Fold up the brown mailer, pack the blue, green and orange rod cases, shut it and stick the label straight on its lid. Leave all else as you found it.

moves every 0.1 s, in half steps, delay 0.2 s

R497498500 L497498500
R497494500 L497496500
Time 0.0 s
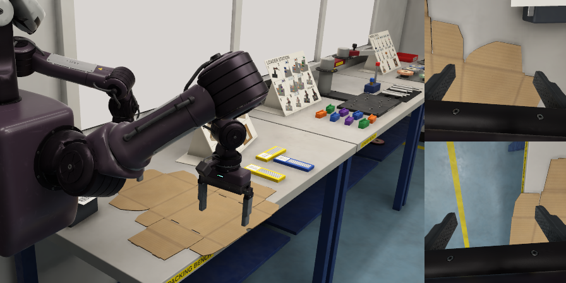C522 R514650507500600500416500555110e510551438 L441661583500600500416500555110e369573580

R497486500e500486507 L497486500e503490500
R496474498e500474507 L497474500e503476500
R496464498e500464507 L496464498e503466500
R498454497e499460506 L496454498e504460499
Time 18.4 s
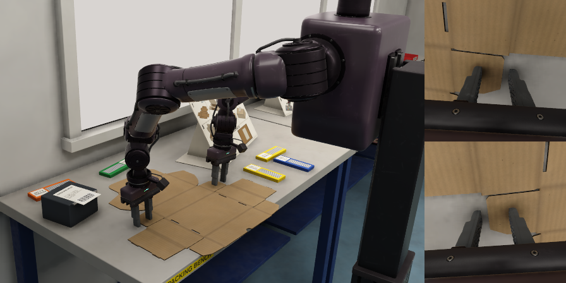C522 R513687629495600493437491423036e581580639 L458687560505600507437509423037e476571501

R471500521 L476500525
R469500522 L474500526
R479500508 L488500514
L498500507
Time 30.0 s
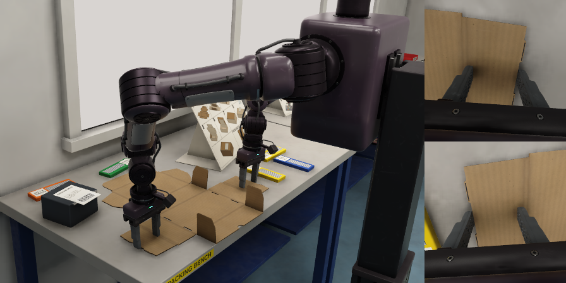C522 R539685627501600501437501422061e602578645 L464684534499600499438499422061e472566477

R483468480523500483500e421504483 L517468520479502518500e505504561
R481472477518498487500e430504482 L518472521482500513500e507510554
R481476477511498492500e442496485 L518478521489500508500
R493484490500500503500e488488501 L508486507500502500500
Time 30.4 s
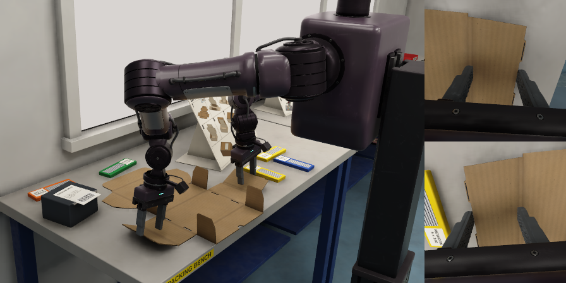C522 R537678625515597518439523424061e587578642 L466678537486597482439477424061e472566489

R506496508488500511500 L495496489513502491500
R516512518479500515500 L486514481523500483500
R519524519479500518500 L485524476524500482500
R513516511487500512500 L491516481515500489500
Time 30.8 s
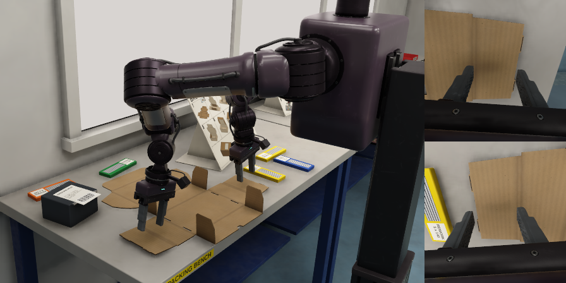C522 R538678627509599510438514423059e593575644 L465678536492599489438486423060e472565483

L497504492505500496500
R500500500498500501500
L500500500
hold
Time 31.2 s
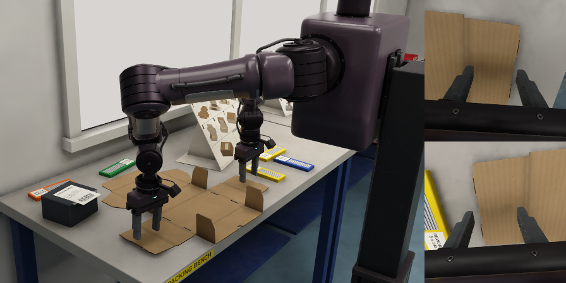C522 R539681628504600504437506422059e599575645 L464681533497600496437495423060e472566478

R503498498
R505498496
L503498498
R502498499
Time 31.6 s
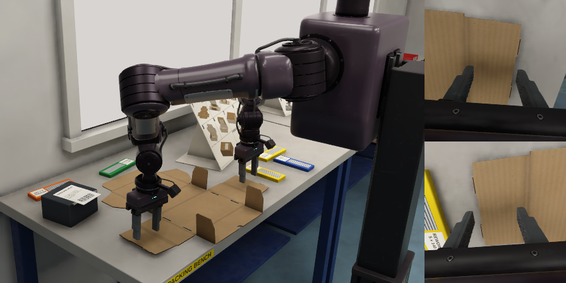C522 R540681628504600504437505422059e599575645 L464681534497600496437495423060e472566477

L502498499
R502498499
hold
R503498500498500504500 L499498496503500498500
R501496502490500510500 L495496494511500492500
R502494503484500512500 L491494491516500488500
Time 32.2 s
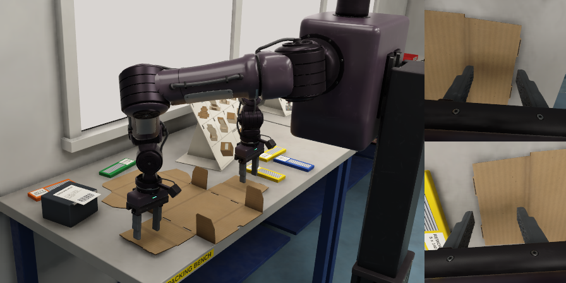C522 R540681628503600504437505422059e600575645 L464681534497600496437495423060e472566477

R502492503484500512500 L491492491516500488500
R500508500490500510500 L494508495510500490500
R498536497 L500538500
R495542494 L508542507
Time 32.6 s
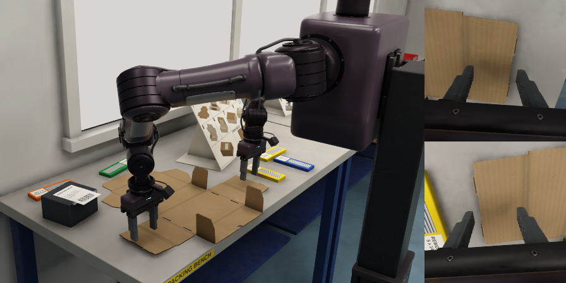C522 R540680629495600493437492423059e607574646 L462680532505600507437508423060e472566470

R491518487497500502500 L511518512503500498500
R491490484495500504500 L512490513506500498500e498494507
R494470485 L513470508
R489456481 L517456513
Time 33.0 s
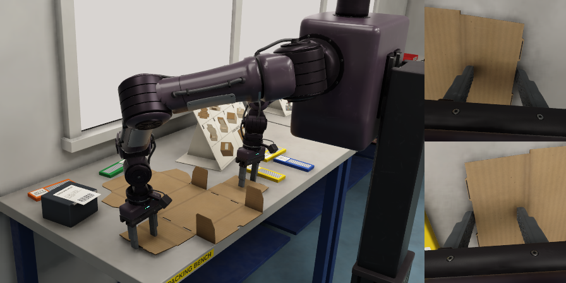C522 R538686628493599491437489423060e605576645 L463685534507599509437511423060e472568472

R481448474 L523450521
R474452464e478486504 L529452533
R465458456 L535458541
R461468450 L540470548
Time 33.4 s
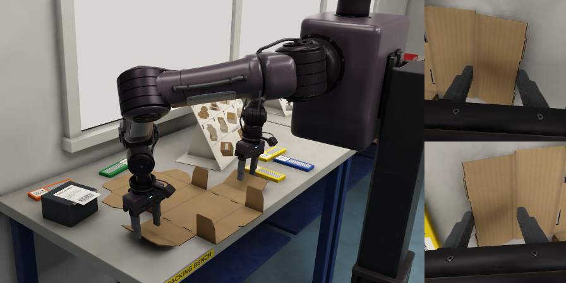C522 R536677625493599491437489423061e604573646 L465676537506599509437511423061e472564471

R461480450 L541482549
R461492450 L543492548
R463504450 L543504545e501508549
R466516453 L541516542
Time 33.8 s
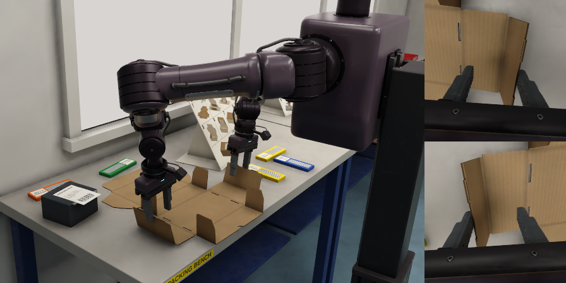C522 R528671615493599491437488423060e596574645 L473671547507599509437511423060e471564478

R471528460 L534528537
R475536466 L527536530
R482542471 L522540523
R487540479 L517542517
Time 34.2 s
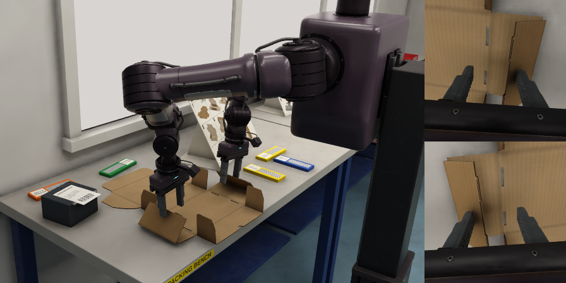C522 R520676606493599491437488423060e587579641 L481676556507599509437512423060e473568487

R493536488 L510538507
R498526494 L505526504
R500512497 L503512500
hold
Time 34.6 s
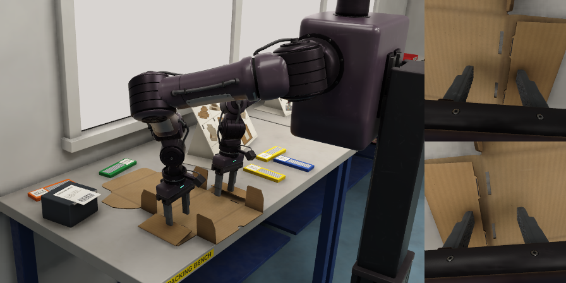C522 R518684602493599490437488423059e583584638 L484684559507599509437512423060e474573491

hold
hold
hold
R490476483e482490499 L515474514e498486514
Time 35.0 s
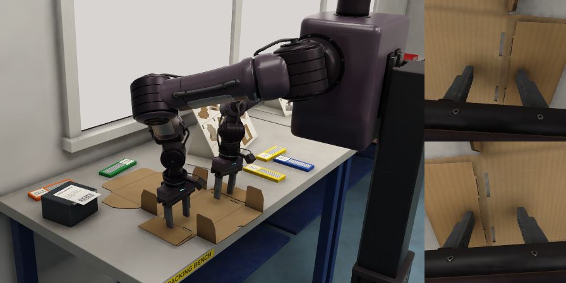C522 R518685602493599491437488423060e583584638 L484685559507599509437512423060e475574492

R482450469501500502476 L523450528500500500540
R513438481510500507500 L509444519500500507540
R553440498521502515500 L486456498499500513540
R574460486525502517500 L471486487501498514540
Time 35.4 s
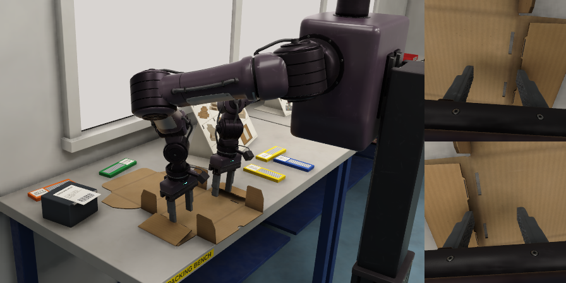C522 R515678598491599492438488423059e583581639 L486679563507599509437511423060e474570494

R579486462525500517500 L461520484500498517538
R575502450525500517500e512516496 L469546488499500516500
R570508446525502517500e505536484 L484554495501500514500
R559524452521502515500e517558475 L495544496500498510500
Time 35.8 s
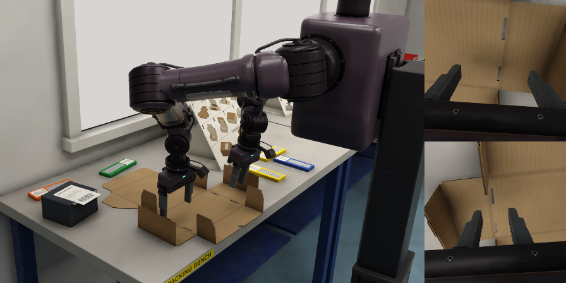C522 R532672593479597510438495422036e591581642 L479678561494599509437503422100e474570493

R549536462515502511464e525556477 L500528497
R531524478509500506500e518530487 L503520500
L502520499
hold
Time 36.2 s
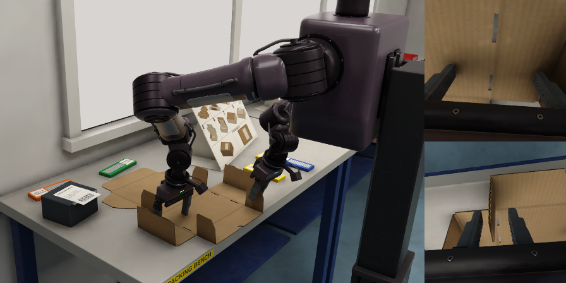C522 R543677584470592524437500422036e595591637 L478687561489599509437500422109e475574495

R495502504
hold
hold
hold
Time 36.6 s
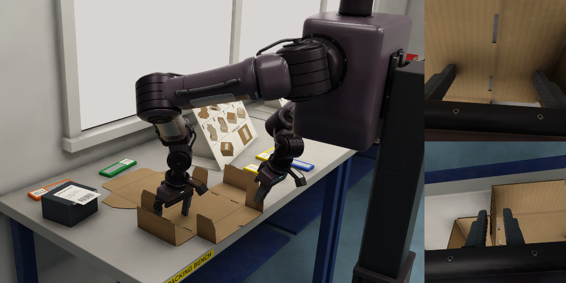C522 R544678584469592524438500422007e595591637 L478687561489599509437500422109e476574495

hold
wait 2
R497500500 L502520499
R496500501
hold
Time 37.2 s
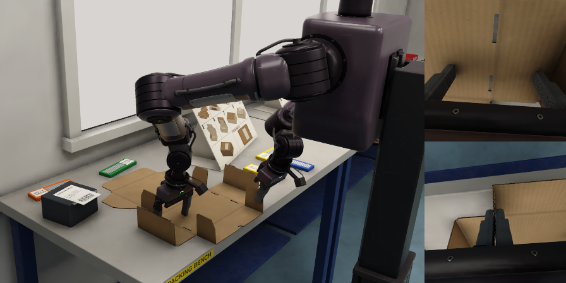C522 R544678584470592524437500422002e595591637 L478687561489599509437500422109e475574496

hold
R494494505489500491507e520502503
R491490509477500482500e534502505
R491490511474502482500
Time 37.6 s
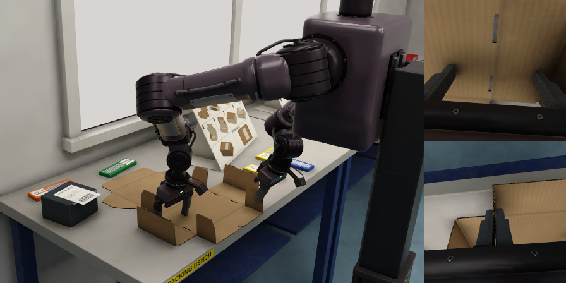C522 R543677584473594521437499422002e597592637 L478687561489599509437500422109e476574496

R491490511474502482500
R489490513474502482500
R489490513474502482500e491478509
R487492512476504480500e484480509
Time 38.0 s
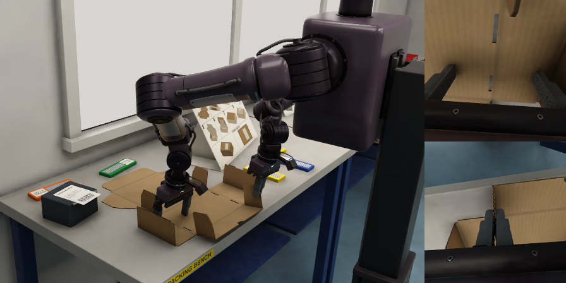C522 R542675586487599502436493423002e599589639 L478687561489599509438500422109e476574496

R487492512475504479507e484486505
R485494513476504480500
R485494513477504479500
R484496512479502478500e460490497
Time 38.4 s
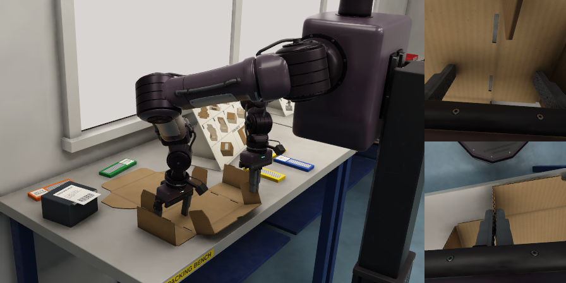C522 R540673589503598483433489426003e596586640 L478687561489599509438500422109e476574496

R479498513482502479500e448484496
R474504519491504484500e450482497
R466512525e458482496
R463516527504506499500e465482496
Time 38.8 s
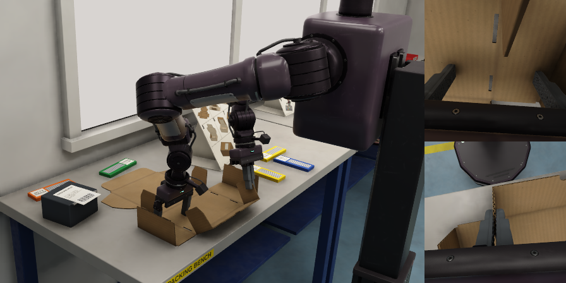C522 R537672591519593470431491428003e586583640 L478687561489599509438500422109e476574496

R466518525506506498500e465484493
R468520521506502498500e459482491
R470520520508498497500e452482485 L503520498501502502500
R472522516508496497500e451486481 L502520496509502513500
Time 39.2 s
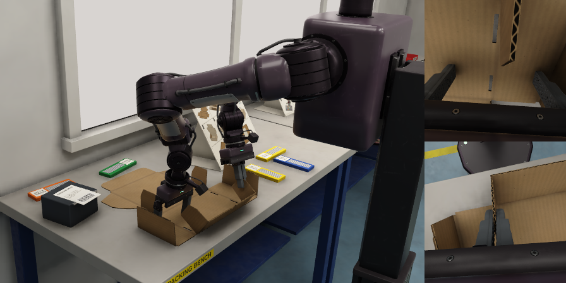C522 R531674596522593471430495429003e577578638 L478687561489599509438500422109e476574496

R472524516506494498500e456494477 L502520496518502524500
R473526514504496499500e463502477 L502518496520502527500
R476526515504498499500e467502479 L504518495519502526500
R484518509e482500489 L504520495511502515500
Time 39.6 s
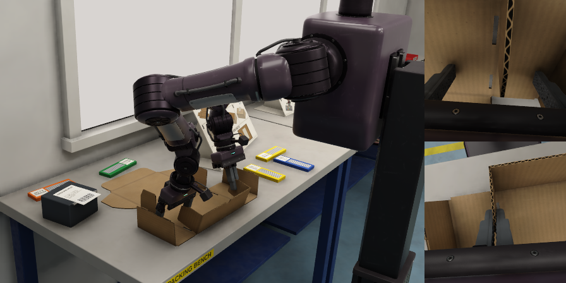C522 R526678599527593475433499426003e568577633 L478686561474594520438500422109e475574490

R491510504 L504520495502502503500e504514495
Le505516496
hold
hold
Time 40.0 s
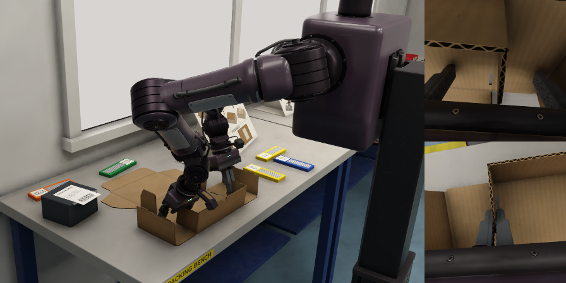C522 R524680601528593476434500425003e565577632 L478686561467591526438500422109e474576487

R496502501501500502533 L505520496506502508500
L505520496513502518500
L505520494509502513500e507520492
hold
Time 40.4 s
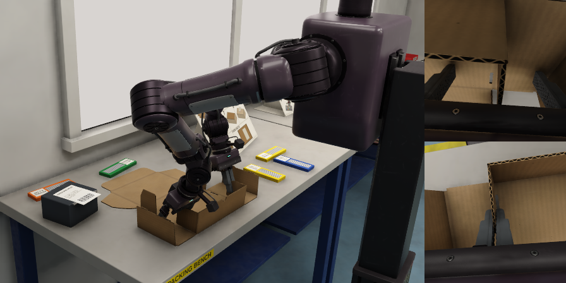C522 R524680601528593476434500425003e565577632 L477686562461587531438500422110e475576486

hold
R500494500
R481464514508500507500
R455440530513498515500e494454512
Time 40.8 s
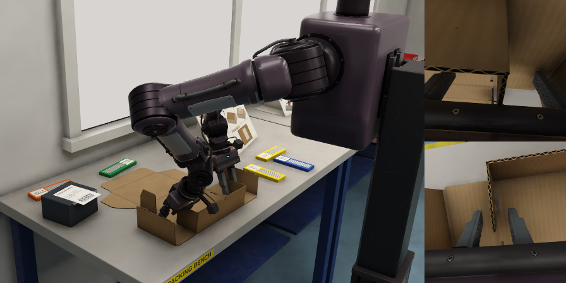C522 R523680601527593476434500425036e565576632 L477686562461587531438500422110e475577485

R434456546513496518500e474452499
R422484559513496515500e463472480
R416500564515496517500e460492472
R417508563515496517464e461502467
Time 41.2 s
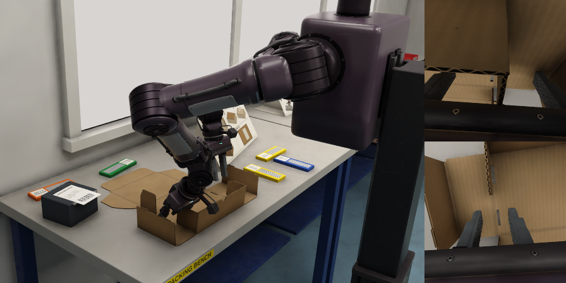C522 R510672611516598486435500424036e562568632 L478686562461587531438500422110e475577485

R430524556512496513500e457516457
R445536543508496511500e459526453
R470528524505498506500
R492508506
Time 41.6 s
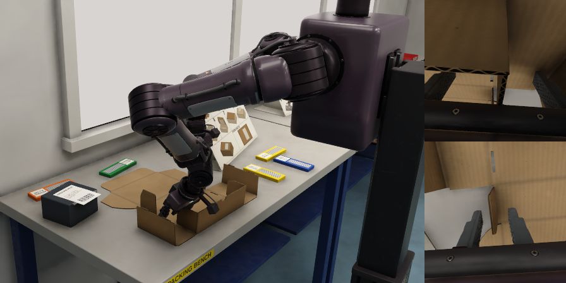C522 R493678625506600495438500422027e554570624 L478686562462587531438500422110e475577485

R502500499
R503500498501500502500
R503500498
hold
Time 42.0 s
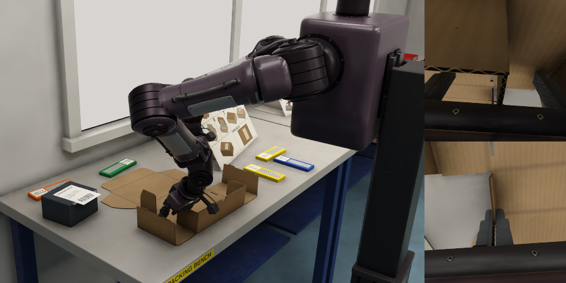C522 R492678625505600495438500422002e553571623 L478686562462587531438500422110e475577485

hold
R506496495507500512500
R511490495513498525500
R512486493514498532500
R514488492514498532500
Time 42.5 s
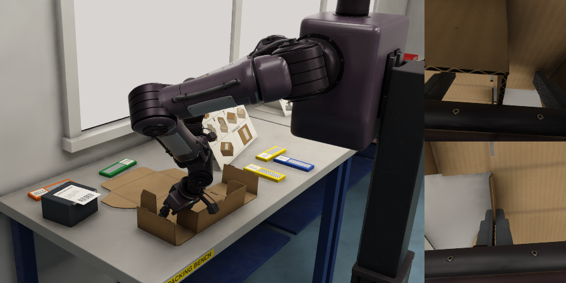C522 R493677625499600499438499422002e560569630 L478686562462587531437500422110e475577485

R513488491514498532500
R513490491515496531500
R515490489515496531500e552494527
R515492489515496531500
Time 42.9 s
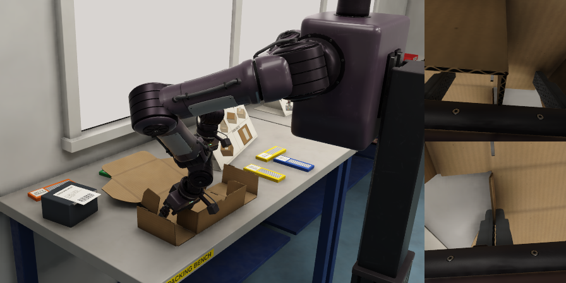C522 R495674623475596509440492420002e574567640 L478686562462587531437500422110e475577485

R513494488517496530500
R515494487518498529500
R517496485520498527500
R515498484519500526500
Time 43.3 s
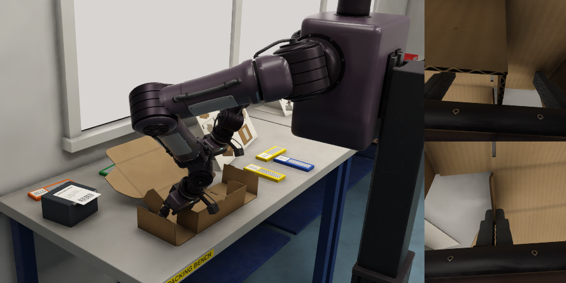C522 R499672622454586520445489417002e584568644 L478686562462587531437500422110e475577485

R515498484519500526500
R515500484518500524500e499518496
R515502484519500523500e487528489
R517504485518500521500e475532483
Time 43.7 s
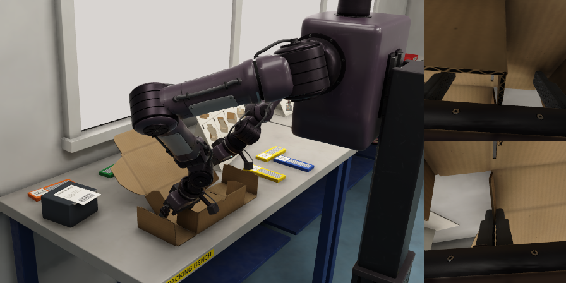C522 R502670619437570532447490416002e587570644 L478686562462587531437500422110e475577485

R513504491511500512500e481522487
hold
hold
hold
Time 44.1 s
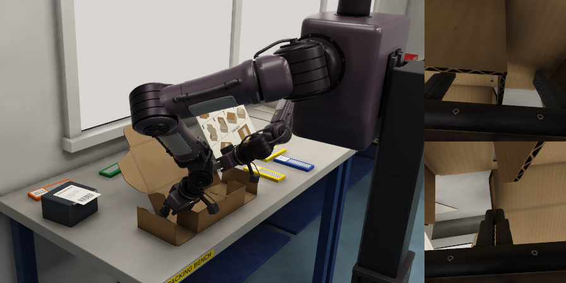C522 R504670617428558539448493415002e583574642 L478686562462587531437500422110e475577485

R511510492500498497507
R518516484502496496500e505516496
R525522480502498493500e508526494
R528528474502500489500e509522496
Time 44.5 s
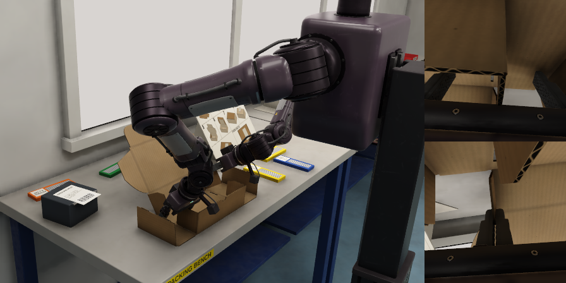C522 R504670617427557539448493415002e582575641 L478686562462587531437500422110e475577485

R525530477498502484500e519522499
R523530478496504481507e533526501
R522532479493504480500e541528502
R519528481494504482500e536526498
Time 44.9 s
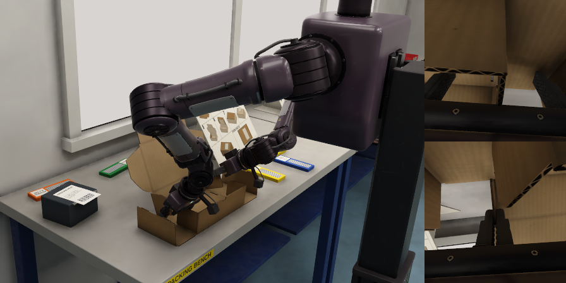C522 R508673613432560542446497416003e585580641 L478686562462587531437500422110e475577485

R518526484494502485500
R517524485495500489500
R513518488496500491500
R508512494498500494500
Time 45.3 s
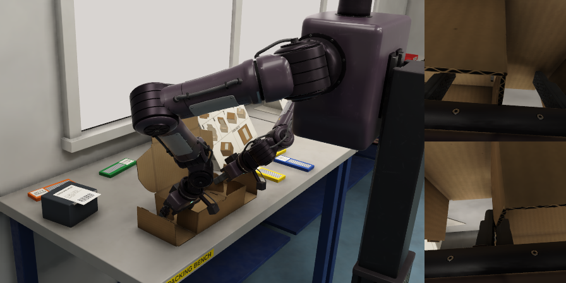C522 R512677610439568541443499418003e590584640 L478686562462587531437500422110e475577485

hold
hold
L506510491504500505460
L506500491504500505460
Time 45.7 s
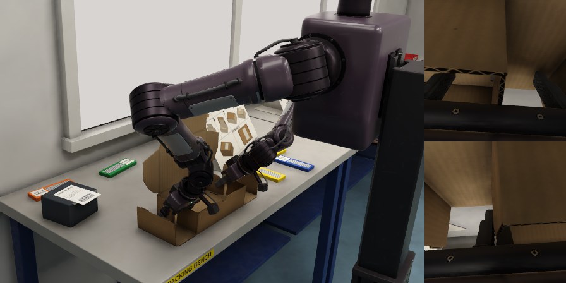C522 R513679610441570541443500418003e591584640 L478686562462587531437500422110e475577485

L507500492504500505460
hold
hold
L505506496501502502460
